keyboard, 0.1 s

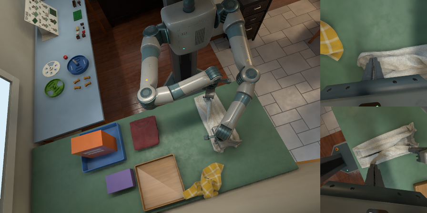R 140 1039 473, 0 100 0, -20 0 -98, 2. L 183 1206 225, 0 100 0, -30 0 96, 6. Base. Camera 1244, -15 91 38, 99 16 0

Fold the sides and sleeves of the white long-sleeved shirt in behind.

R> a1 f1 s2 q3 x2 L> d2 f1 s3 e1 z2
